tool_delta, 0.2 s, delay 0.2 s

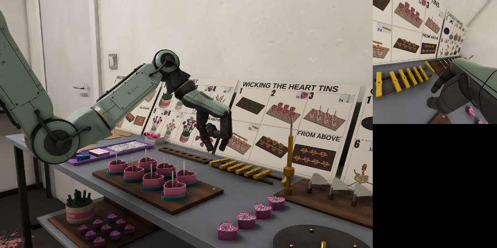R 83 226 872, 8 100 0, 97 -8 -24, 4, tips 19 39 149, 21 73 151, 8 53 89, -13 49 80. Base. Camera 329, 0 19 98, 100 0 0

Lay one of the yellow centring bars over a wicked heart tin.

R515564520500497533501t500500500i500500500m500500500r500500500 B500500500
